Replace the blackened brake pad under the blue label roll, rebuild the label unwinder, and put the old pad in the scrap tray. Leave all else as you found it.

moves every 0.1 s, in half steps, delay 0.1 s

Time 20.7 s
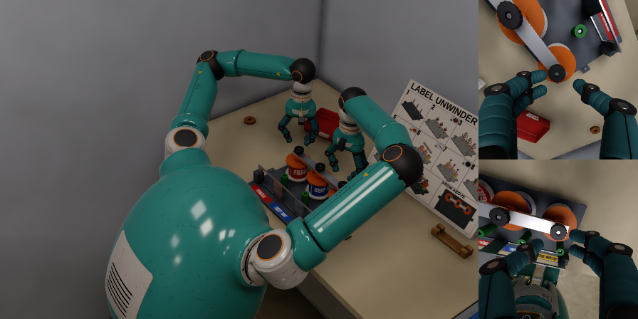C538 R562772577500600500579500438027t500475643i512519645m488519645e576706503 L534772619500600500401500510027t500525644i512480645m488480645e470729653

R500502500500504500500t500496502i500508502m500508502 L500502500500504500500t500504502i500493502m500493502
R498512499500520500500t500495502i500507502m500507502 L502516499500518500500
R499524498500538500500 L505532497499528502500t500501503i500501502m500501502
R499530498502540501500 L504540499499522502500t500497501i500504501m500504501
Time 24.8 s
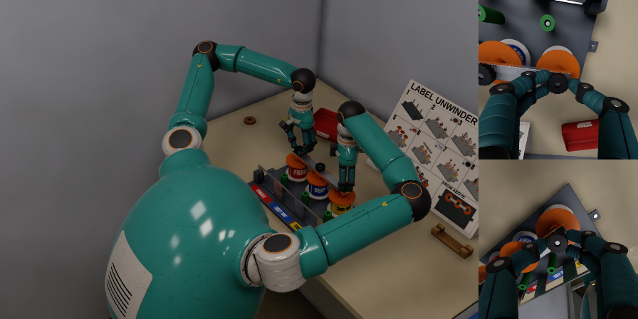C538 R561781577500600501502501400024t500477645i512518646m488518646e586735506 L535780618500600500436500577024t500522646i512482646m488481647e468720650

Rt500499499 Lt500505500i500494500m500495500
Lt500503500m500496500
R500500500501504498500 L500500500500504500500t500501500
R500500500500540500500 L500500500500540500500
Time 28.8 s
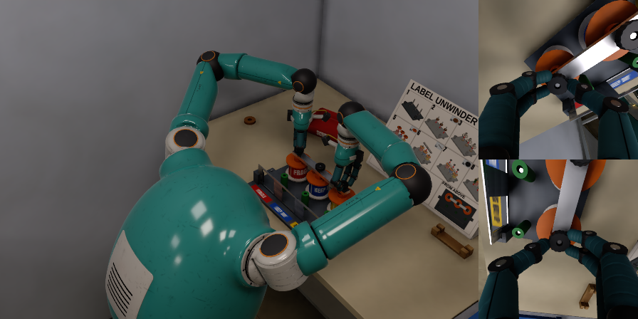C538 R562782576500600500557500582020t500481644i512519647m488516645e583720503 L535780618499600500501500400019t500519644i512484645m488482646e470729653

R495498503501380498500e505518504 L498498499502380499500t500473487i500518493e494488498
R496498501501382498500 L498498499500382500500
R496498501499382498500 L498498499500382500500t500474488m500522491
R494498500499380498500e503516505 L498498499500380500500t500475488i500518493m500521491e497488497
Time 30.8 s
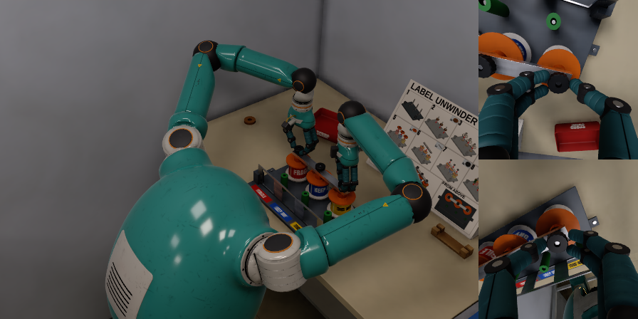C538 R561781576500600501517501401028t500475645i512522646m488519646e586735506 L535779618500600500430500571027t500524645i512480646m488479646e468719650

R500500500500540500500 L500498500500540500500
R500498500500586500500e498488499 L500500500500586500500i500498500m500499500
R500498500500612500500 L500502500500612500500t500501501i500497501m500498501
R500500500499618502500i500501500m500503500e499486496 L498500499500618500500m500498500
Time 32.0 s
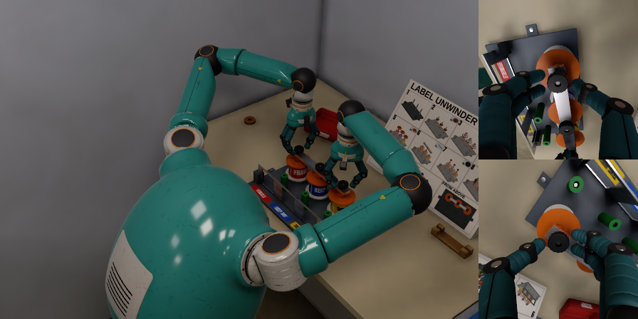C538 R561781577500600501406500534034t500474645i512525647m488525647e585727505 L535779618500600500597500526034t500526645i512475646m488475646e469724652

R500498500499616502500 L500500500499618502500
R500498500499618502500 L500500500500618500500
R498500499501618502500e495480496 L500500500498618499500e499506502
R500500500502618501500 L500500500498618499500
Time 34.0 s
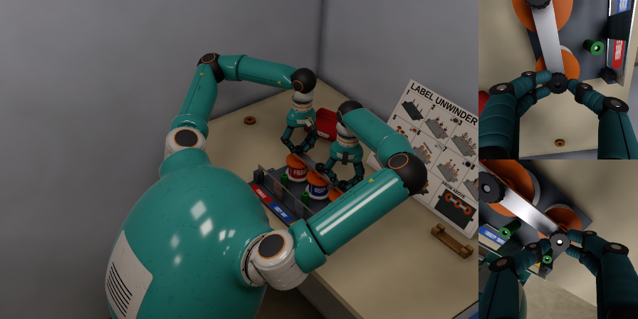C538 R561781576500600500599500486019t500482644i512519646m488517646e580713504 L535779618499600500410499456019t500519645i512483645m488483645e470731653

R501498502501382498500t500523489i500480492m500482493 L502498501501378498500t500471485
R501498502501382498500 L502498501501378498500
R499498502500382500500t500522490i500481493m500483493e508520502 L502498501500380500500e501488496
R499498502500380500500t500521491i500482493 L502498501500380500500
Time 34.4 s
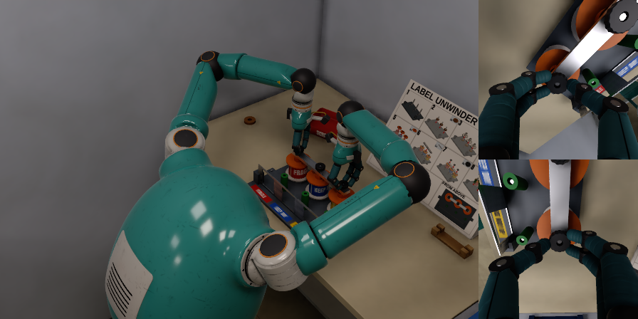C538 R562781576501600500573499568019t500482644i512519646m488517646e583719504 L535779618500600500479500402019t500519644i512483645m488482645e470729653

R499498504501380498500m500484494 L499498502501382498500
R497498503501380498500t500520491e505516505 L499498502502382499500e497488497
R496498501499382498500i500483493m500485494 L500498500502382501500
R496500501499382498500i500483494 L500498500500380500500t500472486i500520492m500521491
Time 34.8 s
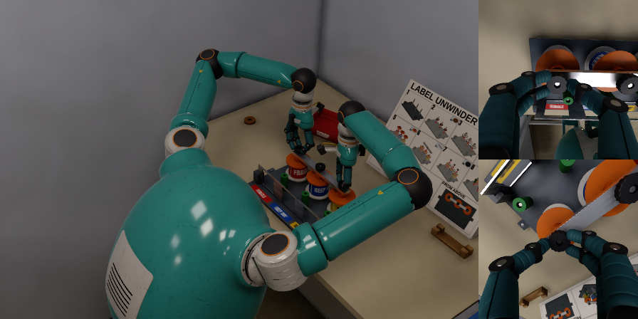C538 R562781576500600501493499600020t500481645i512519646m488517646e584723504 L535779618500600500562500422019t500519644i512483645m488482645e469727652

R496498501500380500500e503516503 L498498499501380498500e499488496
R496498499500380500500 L498498499502382499500
R496500499498380499500t500519492i500484494 L498498499502382501500
R494500498499380498500e503514505 L498498499500380500500t500473487e499486496
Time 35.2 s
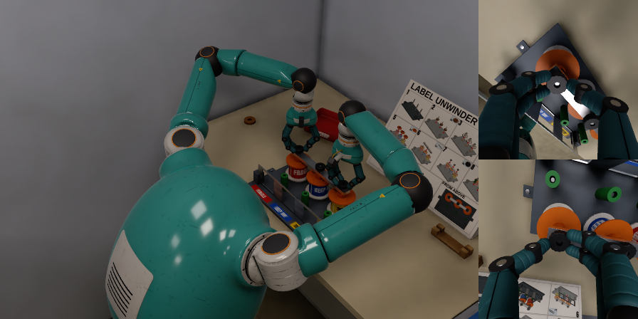C538 R562781577500600501418500557020t500481645i512519646m488517646e585727504 L535779618500600500600500499019t500519644i512483645m488482645e469725652

R495500496499380498500m500485495 L498498499500380500500
R497498495499380498500m500486495 L499498498501380498500
R497500495498382499500e504516499 L499498498502382499500
R497500495498380499500 L499498498502382501500e501490496
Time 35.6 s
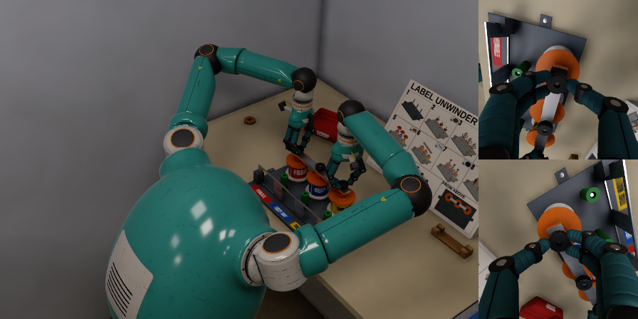C538 R562781577501600501404501472020t500481645i512519646m488517646e586731505 L535779619500600500563500577019t500519644i512483645m488482645e468723651

R500498494499382498500 L501498498500382500500
R500500494499380498500t500516494i500488496m500489496 L501498498501380498500t500477490i500517494m500518494
R502500494499380498500t500507498i500495499m500495499 L501498498502380499500t500490497i500507498m500507498e499488496
R502500494498384499500t500500499i500501500m500501500 L502498499502384501500t500501500i500499500m500499500
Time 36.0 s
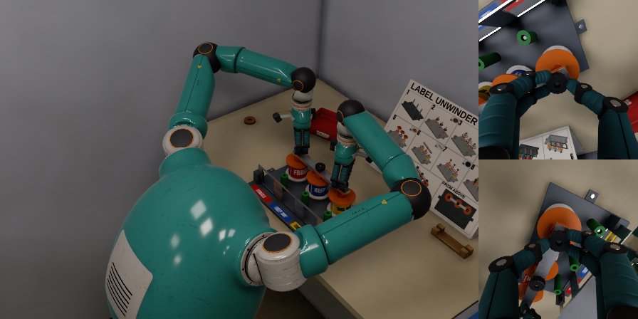C538 R561781577500600501461501408020t500481645i512518646m488517646e586734506 L535779619500600500480500598019t500519645i512483645m488482645e468721651

R504500495500422500500t500499500i500502500m500502500 L502498499500420500500t500502500i500498500m500498500
R503500497500468500500t500498500i500503500m500504500 L502500499500468500500t500502500i500497500m500497500
Rt500498500i500505500m500505500 Lt500502499i500496500m500496500
Rt500497499i500505500m500506500
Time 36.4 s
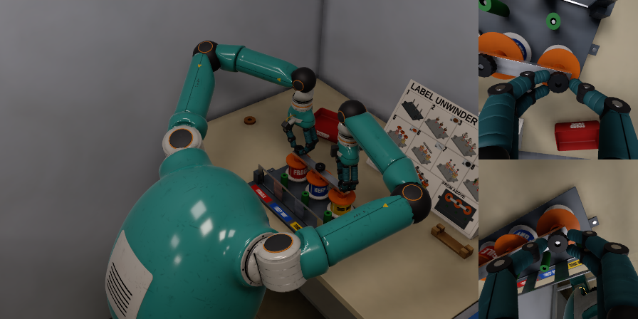C538 R561781577500600501517501402026t500477646i512520646m488519646e586736506 L535779618500600500430500571025t500523645i512481646m488480646e468720650

Rt500497499m500505500 L500500500500500500500t500501499
Rt500497499
R500500500500518500500t500499500e498488499 L500500500500518500500
R500500500500564500500 L500500500500564500500
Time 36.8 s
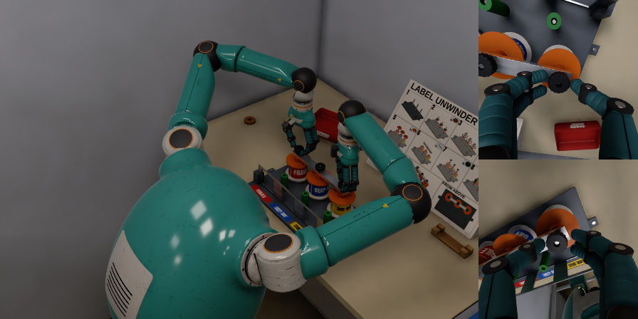C538 R561781576500600500517500402034t500473645i512525646m488525646e586736506 L535779618500600500430500571030t500525644i512478646m488477646e468720650

R500500500500602500500 L498500499500602500500i500498500m500499500e498502501
R500502500499616502500 L498502499499616502500t500501501m500498501
R499500502501620502500e499488498 L500498500498620501500t500502501i500498501
R499498502501620502500 L500500500498620501500i500498501
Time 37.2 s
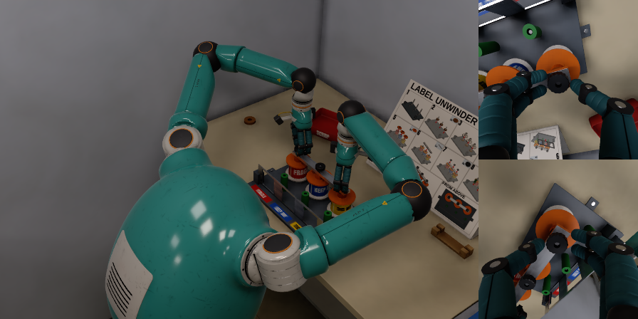C538 R561781576500600500455500411035t500473645i512525646m488525646e586734506 L535779618500600500486500599031t500525644i512477646m488476646e468720651

R498498499499618502500e497480495 L500500500500620500500m500499500
R500500500499618502500 L500500500500620500500
R500500500500620500500 L500500500500620500500
R500502500500620500500e497484497 L500500500498618499500e502506501
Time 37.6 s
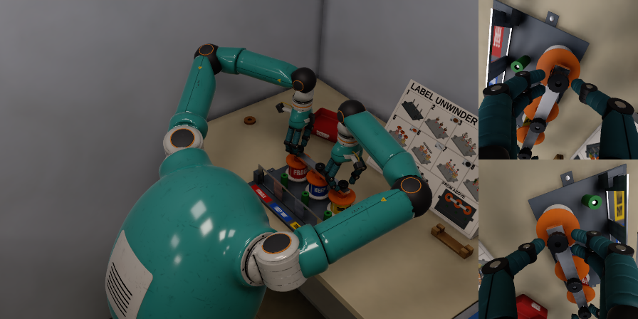C538 R561781577500600500402500479035t500473645i512525646m488525646e586730505 L535779618500600500569500573034t500526645i512475647m488475647e469723651

R500500500499620502500 L500500500498620501500
R500498500501618502500 L500498500500618500500
R500500500501618502500e497482497 L500500500500620500500
R498500499499618502500 L500500500500618500500
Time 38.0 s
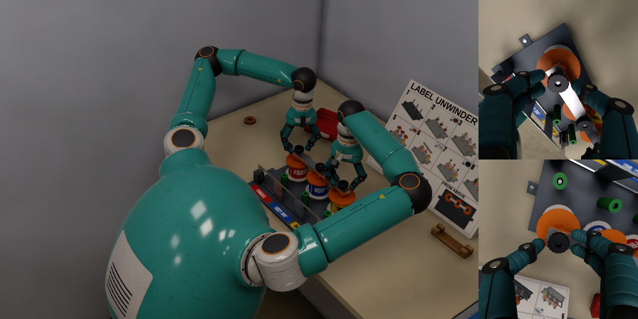C538 R561781576500600500422500563035t500473645i512525646m488525646e585727505 L535779618500600500600500493034t500526645i512475647m488475647e469725652

R500498500499620502500 L500500500498618501500e502504501
R500498500500618500500 L500502500498620501500
R500500500500618500500e493476496 L502500501500620500500
R498502499501620502500 L500500500500620500500
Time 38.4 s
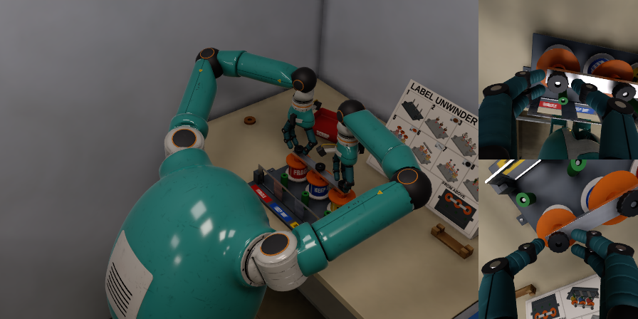C538 R561781576500600500499500600035t500473645i512525646m488525646e584723504 L535779618499600500557500418034t500526645i512475647m488475647e469727652

R500498500501618502500 L500500500498618499500
R500500500499618502500e493476496 L500502500498618499500e500508500
R499500502499620502500 L500500500500620500500
R499500502500618500500 L500498500500620500500
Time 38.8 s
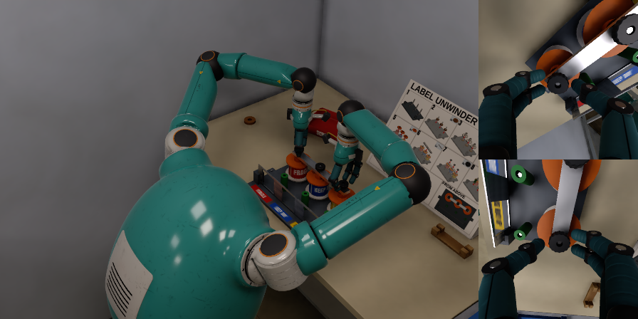C538 R561781576500600500577500564035t500473645i512525646m488525646e582718504 L535779618500600500473500404034t500526645i512475647m488475647e470729653

R500500500499618502500t500504500i500496500m500495500e490478497 L500500500499618502500t500496500i500505500m500505500
R500500500502618501500 L500500500499618502500e504508501
R498500499500618500500t500504500i500496500 L501500498498620499500t500496500i500505500m500505500
R498498499499618502500t500504500i500496500m500495500e485474500 L500500500498620499500t500501500i500505500m500505500
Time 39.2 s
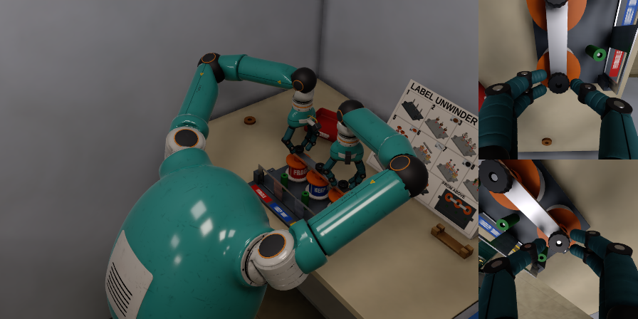C538 R562781576500600500598500480030t500476645i512523646m488522646e580713504 L535779618500600500408500461029t500524645i512478647m488478647e470731653

R500500500501584502500t500504500i500496500 L499502502500582500500t500492497i500506498m500505498
R500500500500492500500t500501500i500501500m500501500 L499500502502490501500t500478491i500515494m500515494e501496498
R500500500501414498500t500510496i500492497m500493497 L502498501502414501500t500467483i500523489m500523489
R502500501501384498500t500523490i500481493m500483493 L502498501500384500500t500467482i500524488m500524488e497484497
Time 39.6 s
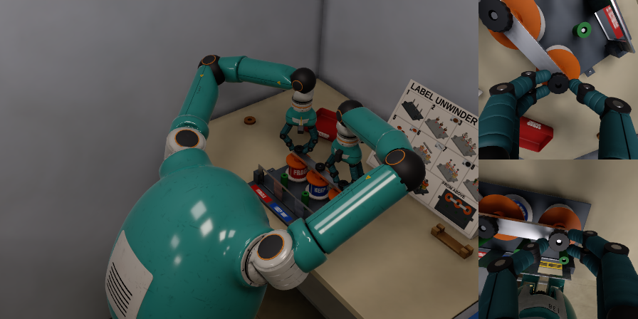C538 R561781576500600500578500438024t500479645i512521647m488519647e578710504 L535779618500600500400500507021t500521644i512483646m488482646e471733654

R502500501501382498500t500531483i500473488m500474488 L502498501501382498500t500467482i500525489m500525489
R502498501501382498500i500475489m500476489e510522501 L502496501501380498500t500468483i500524489
R500498500501380498500t500529485m500476490 L502496501500380500500
R499498502499382498500i500476490m500477490 L502496501500380500500e497484497
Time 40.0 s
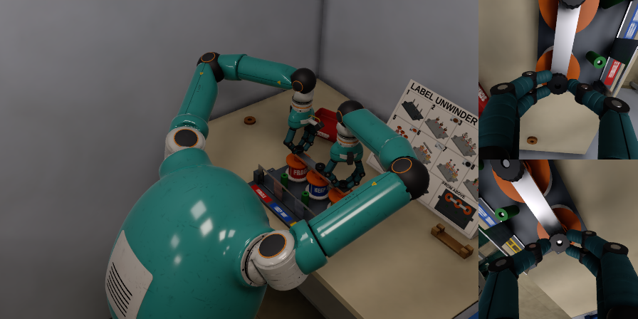C538 R561781576500600501598500520019t500482644i512519646m488517645e581716503 L535779618500600500430500428019t500519644i512484645m488483645e470731653

R499498502498382499500t500527486 L500498500502382501500t500469484i500523490m500524489
R499498502500380500500i500477491m500478491e505516504 L500498500502380499500
R499498502500382500500t500526487 L499498502502382499500t500470485
R498498501501380498500i500478491m500479491 L499496502500380500500
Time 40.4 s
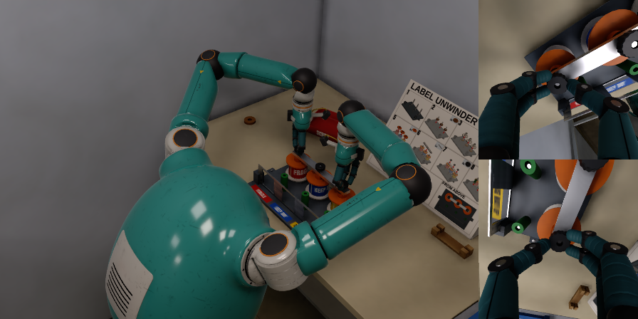C538 R562781576500600500546500589019t500482644i512519646m488517646e583720504 L535779618500600500512500401019t500519644i512484645m488483645e470728653

R498498501501380498500 L500498500500380500500t500472486i500522490m500523490e497486497
R496498501501382498500t500525488 L498498499501382498500
R496498501498382499500e503514505 L498496499502382499500t500473486
R496498501498380499500 L498498499500382500500i500521491m500522491
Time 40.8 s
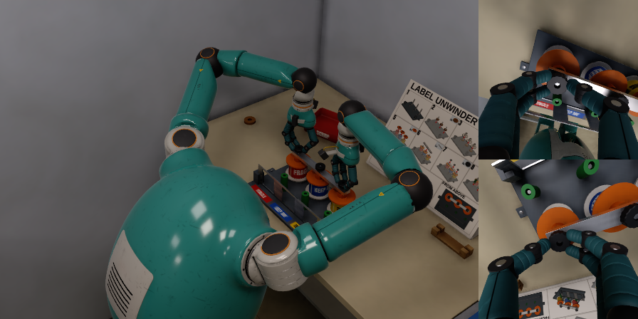C538 R562781576501600501460499592019t500482644i512519646m488517646e585725504 L535779618500600500585500447019t500519644i512484646m488483645e469726652

R496498499499380498500t500524489i500479492m500480492 L499498498500380500500
R494498498501382498500e503514503 L499496498500380500500e499486496
R495500496498382499500i500480492m500481492 L499498498502382501500
R497500497498380499500 L499498498502382499500
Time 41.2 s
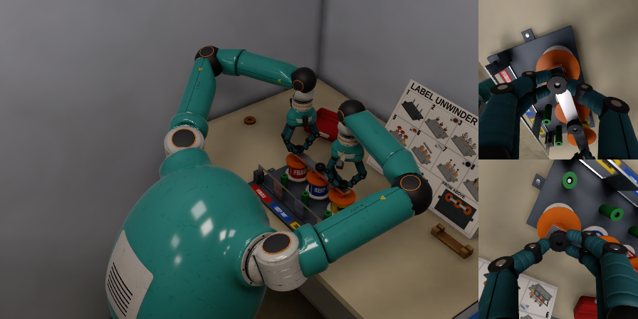C538 R562781577500600501404500528019t500481644i512518646m488517646e585729505 L535779619500600500595501532019t500519644i512483646m488483646e469724652

R497500495499378498500e501510502 L501498498502380499500
R497500495501380498500t500523490i500482493m500483493 L501496498500380500500
R500500494501380498500 L501498498500382500500e497484495
R500500494499380498500t500522490 L501498498502380499500t500473487
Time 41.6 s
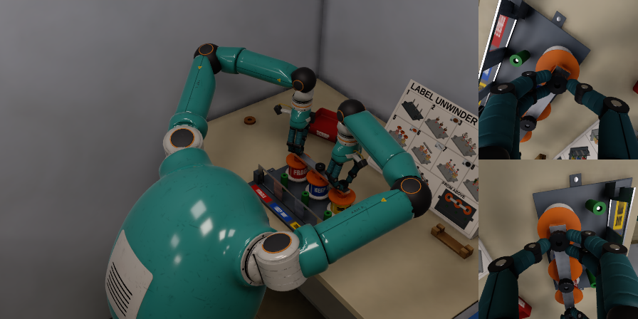C538 R561781577500600501418501443019t500481645i512518646m488516646e586732506 L535779619499600500535500594019t500519644i512483646m488482646e468722651

R500500494499382498500t500514494i500489496m500490496 L501496498502380499500t500483493i500513495m500514495
R502500494498382499500t500503499i500498500m500498500e502510501 L502498499502380501500t500497499i500502499m500502499
R502500494499400498500t500499500i500502500m500502500 L502498499502400501500t500501500i500499500m500499500
R503500497499444498500t500499500i500503500m500503500 L502498499500446500500t500502500i500498500m500497500
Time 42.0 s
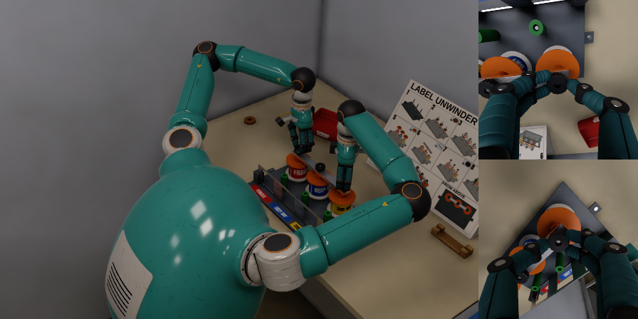C538 R561780577500600501493501400021t500479645i512518646m488516646e586735506 L535779618500600500449500586021t500520644i512483646m488482646e468720650

Rt500498499i500504500m500504500 L502498501500484500500t500502499i500497500m500496500
Rt500498499i500505500m500504500 L500500500500498500500t500502499i500497500
Rm500504500
Rm500502500
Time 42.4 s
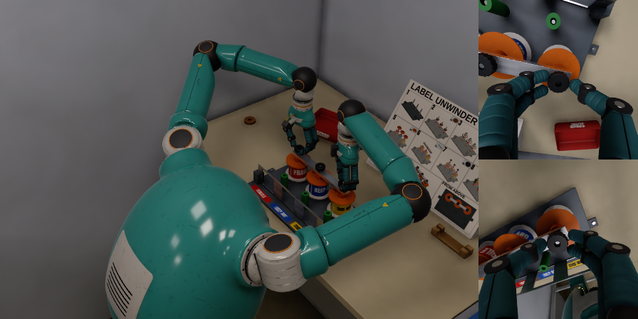C538 R561780577500600500518500402028t500475645i512522646m488520646e586735506 L535779618500600500430500571027t500524644i512480646m488479646e468719650

R500500500500504500500 L500500500500504500500i500497500m500498500
R500500500500540500500 L500500500500540500500t500501501i500497500
R498500499501586502500e499488498 L500500500500586500500i500497500m500498500e500500500
R498500499501612502500 L500500500500612500500t500501501
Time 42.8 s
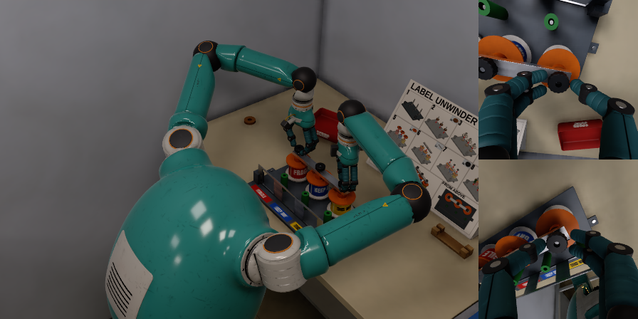C538 R561780576501600500506500400031t500475644i512524646m488522646e586735506 L535779618500600500439500579031t500525644i512477646m488477646e468720650

R500498500500618500500 L500500500498618499500t500501501m500499501
R500500500499618502500e499486498 L500502500498618501500i500499501m500499501
R499500502501620502500 L500500500499620502500e501506502
R500500500499620502500m500502500 L499500498500620500500i500499500
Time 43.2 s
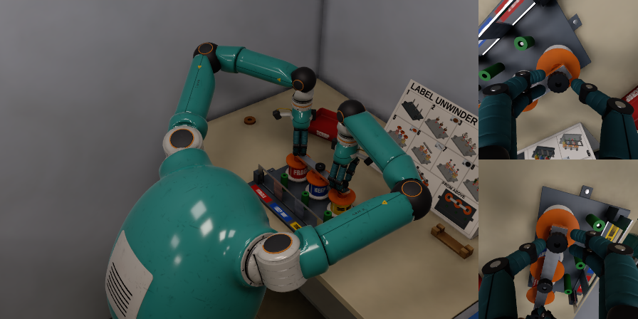C538 R561780576500600500428500430031t500475644i512524646m488522646e586732505 L535779618500600500520500598034t500526645i512475646m488475647e468722651

R500496500500618500500t500500501i500501500m500503500 L501498498500620500500
R500504500499618502500t500499501 L500502500499618502500
R500498500501618502500e497482497 L501500502498618499500
R500498500501618502500 L499500502498618499500
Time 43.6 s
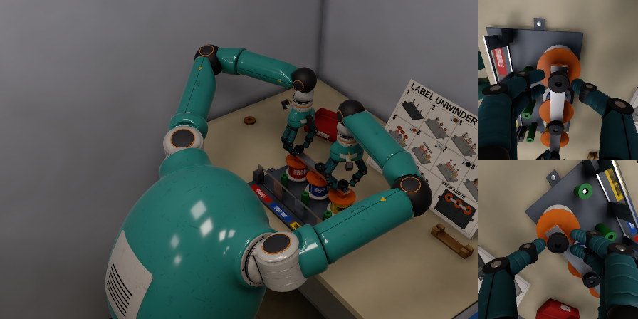C538 R561781576500600500401500512033t500474645i512524646m488524646e586730505 L535779618499600500589500546035t500526645i512474646m488475647e469724651

R500498500500618500500 L498498499500618500500e499506502
R500502500499620502500e496480499 L501500498500620500500
R499500502501618502500i500501500 L500500500500618500500
R500500500501618502500 L500500500499620502500
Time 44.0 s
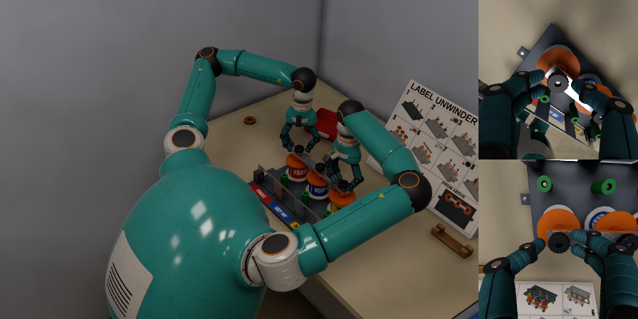C538 R561781576500600500446500584034t500474645i512525646m488525646e585725504 L535779618500600500592500460035t500526645i512474646m488475647e469726652

R500500500499618502500e494482498 L500500500498618501500
R500498500499620502500 L500500500498618499500e498504501
R498498499499618502500 L500500500500618500500
R498500499500618500500e493478496 L500498500500620500500
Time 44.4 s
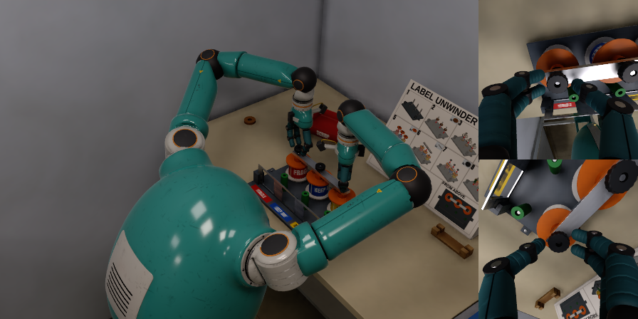C538 R561780577500600500532500595034t500474645i512526646m488525646e583721504 L535779618500600500527500404035t500526645i512474646m488475647e469728653

R500502500500620500500 L500502500498620501500
R500500500501620502500e490474497 L500500500498620501500
R500500500501618502500t500502500i500498500m500499500 L500500500500618500500t500497500i500502500m500503500
R500498500499618502500t500505500i500496500m500496500 L500500500500618500500t500495500i500504500m500506500
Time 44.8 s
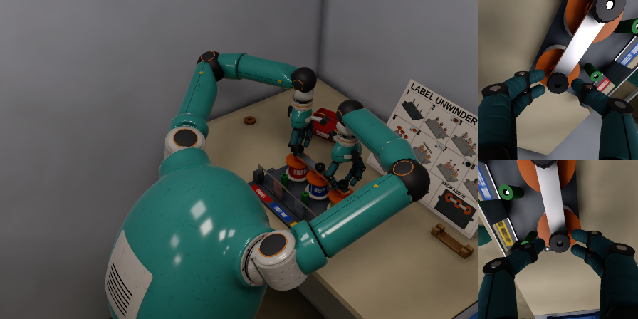C538 R561781576500600500594500535034t500474645i512526646m488525646e582716504 L535779618499600500442499418035t500526645i512474646m488475647e470730653

R500500500499618502500e487476501 L500502500498618499500t500495500i500504500
R499500502500618500500t500505500i500496500 L502500501498618499500t500495500i500504500m500506500e502508501
R498500499500612500500t500501500i500496500m500496500 L500498500500612500500t500499500i500504500
R500498500502538501500t500499500i500496501m500496501 L500498500500540500500i500504501
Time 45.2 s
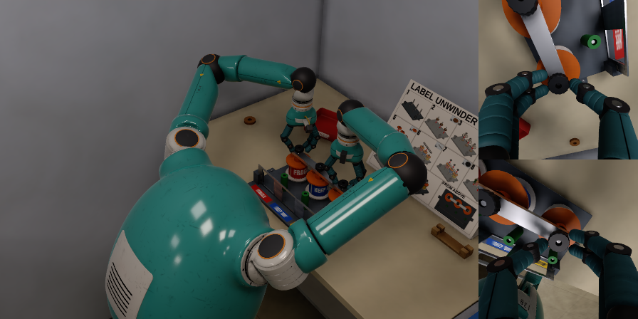C538 R561781576500600500586500449026t500478645i512522646m488521646e579711504 L535779618500600500400500493026t500523646i512478646m488480647e470732654

R502500501500446500500t500503499i500498500m500499500 L502502501500446500500t500489496i500506498m500508497e499494498
R502500501500396500500t500520492i500487495m500489496e510520501 L502500501502394501500t500478491i500513495m500515494
R500500500501382498500t500532484i500477490m500479490 L500500500502382501500t500481493i500510496m500513495
R501500498501380498500t500531483i500476489m500477489 L500498500500380500500t500481493m500513495
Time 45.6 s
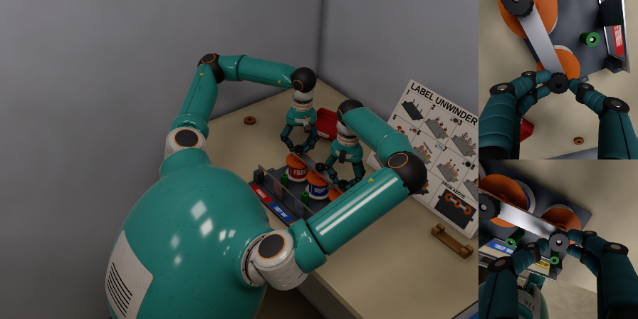C538 R561780577500600500594500465021t500480645i512519646m488518646e580712504 L535779618500600500403500476021t500521645i512483646m488483646e470732653

R502500499501380498500t500529485i500477490m500478490 L502498501501380498500t500481492i500510496m500514494e494488498
R502498501499382498500t500527487i500478491m500479492e507520504 L502498501502380499500t500480492i500511496m500516494
R502498501499380498500t500526487m500480492 L500498500502380501500t500479491i500512495
R501498502500380500500t500525488i500479492e506516502 L500498500500382500500t500480491
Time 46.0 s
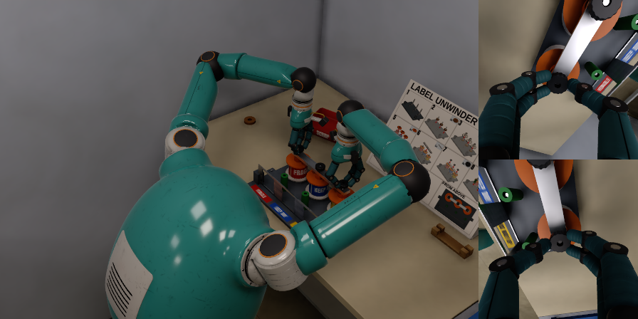C538 R561781576500600500586499551019t500482644i512519646m488518645e582718504 L535779618500600500458500409020t500520645i512483646m488482646e470729653

R501498502500382500500i500480492m500481492 L500498500501382498500t500481492i500511496
R499498502501382498500t500524489 L500498500502380499500e497486497
R499498502501382498500m500482493 L500498500502380501500
R498498501501380498500i500481493 L500498500500380500500
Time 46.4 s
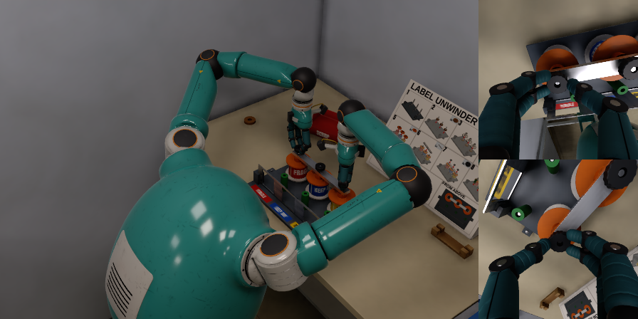C538 R562780576500600500515500599019t500482644i512519646m488518646e584722504 L535779618500600500543500410020t500520645i512483646m488482647e469727652

R498498501500380500500t500523489e503516503 L500498500501382498500e497488497
R498498501500380500500t500523490i500482493m500483493 L498498499502382499500
R496498501501382498500 L498498499502382501500t500482493i500511496m500515494
R496500501501380498500e503516503 L498498499500380500500
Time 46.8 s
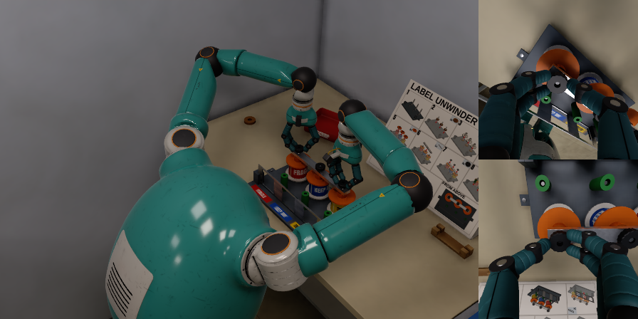C538 R562780576500600500433500574019t500482644i512519646m488518646e585726504 L535779618500600500597500476020t500520645i512483646m488482647e469725652

R496500499499380498500 L498498499501380498500
R494498498499380498500t500522490i500483493 L498500499502382499500e497484495
R495500496498380499500i500483494m500484494 L501500498502382501500
R497500497498380499500t500521491e501510502 L501500498500380500500
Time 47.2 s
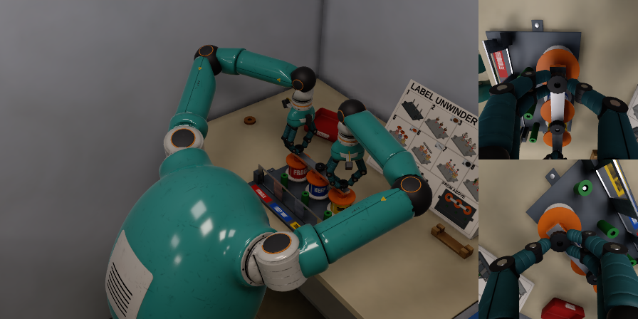C538 R562780577501600501400501494020t500482645i512519646m488518646e586730505 L535779619500600500579500561020t500520645i512483646m488482646e468723651

R497500497498380499500i500484494m500485494 L498500499500380500500
R497500495499380498500 L499498498501380498500
R499500496499380498500 L501500498502380501500e499486496
R499498496498382499500 L501498498500382500500
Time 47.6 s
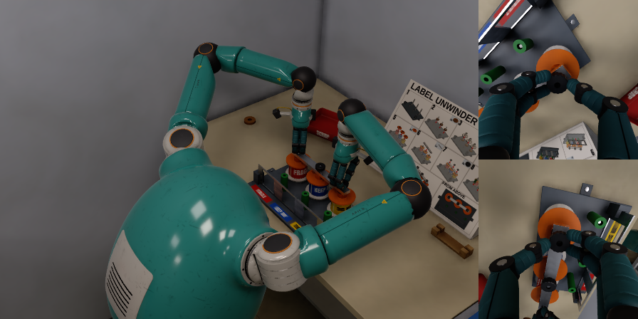C538 R561780577500600501442501418020t500481645i512518646m488518645e586733506 L535778618500600500502500600020t500520645i512483646m488482646e468721651

R500496494498386499500t500520491i500485494m500486495e502508499 L501494498501386498500
R499498496500420500500 L501494498501420498500
L501496498500466500500
R501498496498494499500
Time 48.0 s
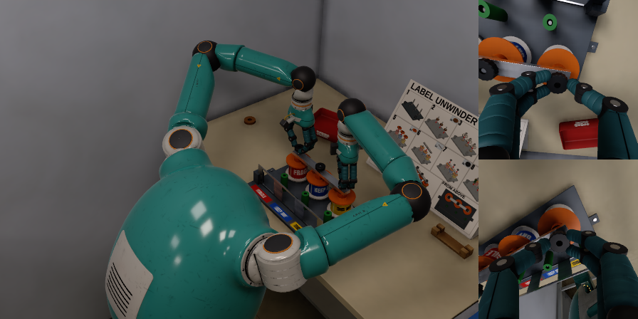C538 R561779577500600501515501401020t500481645i512518646m488517646e586735506 L535778618500600500432500573020t500520645i512483646m488482646e468719650

R501500496
hold
hold
hold
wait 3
